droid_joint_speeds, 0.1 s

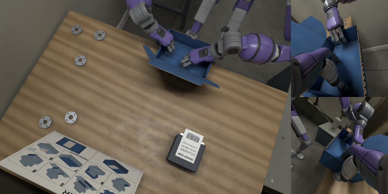R joints 68 45 -35 103 89 -86 -55, 454 -153 837, 0 0 -100, -8 100 0, 36, tips 15 21 124, 21 72 126, 4 73 125, -12 73 122. L joints 72 34 -55 117 52 -70 10, 449 5 817, -3 -4 -100, -56 83 -2, 78, tips 15 1 125, 21 -89 126, 4 -95 125, -13 -94 122. Torso joints 368. Base. Camera 963 47 1792, -25 -15 -96, -49 87 -1

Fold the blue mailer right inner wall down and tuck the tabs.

[0.24, -0.01, 0.06, 0.09, 0.13, -0.20, 0.24, 0.65, -0.001, 0.029, 0.000, 0.000, -0.022, 0.000, -0.003, -0.030, -0.002, 0.000, -0.015, 0.002, 0.00, 0.00, 0.00, 0.00, 0.00, 0.00, 0.00, 0.34, 0.000, 0.000, 0.000, 0.000, 0.000, 0.000, 0.000, 0.000, 0.000, 0.000, 0.000, 0.000, 0.000, 0.000, 0.000, 0.00]
